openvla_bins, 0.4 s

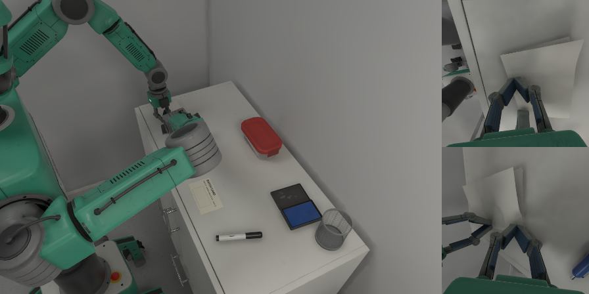R -180 -59 1247, -19 9 98, 24 97 -5, 0. L -227 -111 1290, 0 68 73, 81 -43 40, 0. Base. Camera 1709, 1 -68 -73

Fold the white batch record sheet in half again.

128 128 128 128 128 128 1 136 142 124 128 128 128 0 128 128 128
